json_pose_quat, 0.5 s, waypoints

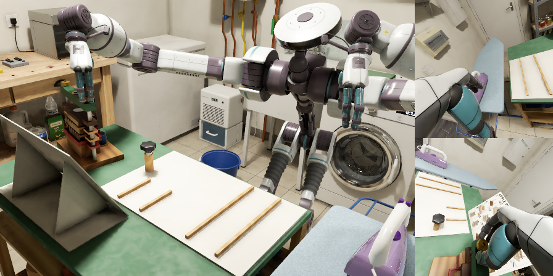R 777 -517 268, 0 -1 -100, 73 68 0, 30, tips 21 32 153, 34 82 155, 9 84 154. L 514 251 286, 0 0 -100, -94 -34 0, 119, tips 21 14 152, 30 -130 154, 6 -130 154. Camera 1583 394 684, -78 -44 -44, -50 87 3
{"right": {"position": [0.777, -0.517, 0.268], "rotation": [0.004, 0.399, 0.917, -0.003], "gripper": 0.030, "thumb": [0.021, 0.032, 0.153], "index": [0.034, 0.082, 0.155], "middle": [0.009, 0.084, 0.154]}, "left": {"position": [0.514, 0.251, 0.286], "rotation": [0.001, 0.819, -0.574, 0.000], "gripper": 0.119, "thumb": [0.021, 0.014, 0.152], "index": [0.030, -0.130, 0.154], "middle": [0.006, -0.130, 0.154]}}

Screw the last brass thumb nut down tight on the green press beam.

{"right": {"position": [0.778, -0.517, 0.267], "rotation": [-0.002, 0.445, 0.895, -0.002], "gripper": 0.019, "thumb": [0.022, 0.041, 0.152], "index": [0.033, 0.077, 0.154], "middle": [0.009, 0.078, 0.154]}, "left": {"position": [0.514, 0.252, 0.286]}}
